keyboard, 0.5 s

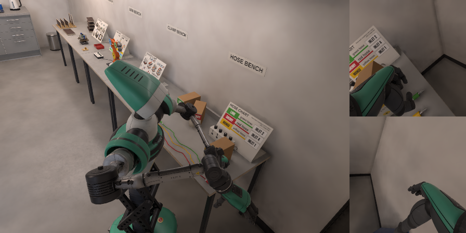R 242 704 441, 0 100 0, 97 0 -25, 96, tips 15 -12 123, 21 106 124, 4 106 125, -13 107 122, -28 104 102. L 374 1154 1007, 3 100 -5, -88 0 -47, 13, tips 17 -27 106, 17 -67 108, 6 -43 74, -10 -40 66, -21 -39 60. Base. Camera 1259, 3 59 81, 100 -6 0

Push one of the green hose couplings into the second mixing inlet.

L> a1 f62 w20 k1 q7
